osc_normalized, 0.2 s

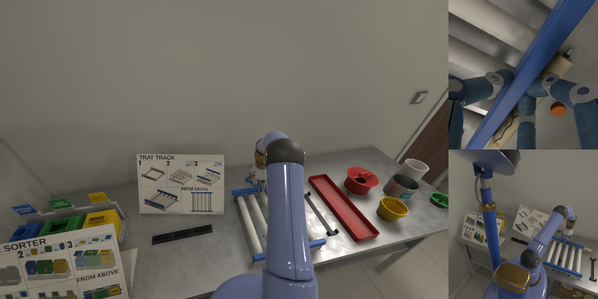R 591 -175 108, 0 0 -100, 100 -1 0, 10, tips 0 -19 145, 6 8 141, -6 8 141. Base. Camera 24 131 828, 77 -18 -61, -23 -97 0

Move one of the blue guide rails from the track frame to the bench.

[-0.213, 0.154, 0.038, 0.000, 0.000, 0.000, 1.00, 0.000, 0.000, 0.000, 0.006, -0.003, 0.004, 0.000, 0.000, 0.000, 0.000, 0.000, 0.000]
